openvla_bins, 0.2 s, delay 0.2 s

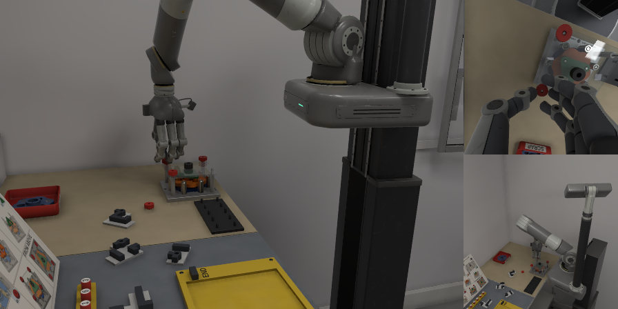R -196 -2 1315, -2 96 28, 54 24 -81, 21, tips 0 -19 175, 30 9 175, 0 25 179, -30 10 175. Base. Camera 467, 2 -96 -28

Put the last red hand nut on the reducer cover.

127 121 114 129 74 113 57 128 128 128 128 130 128 128 126 128 128 129 128 128 128 128
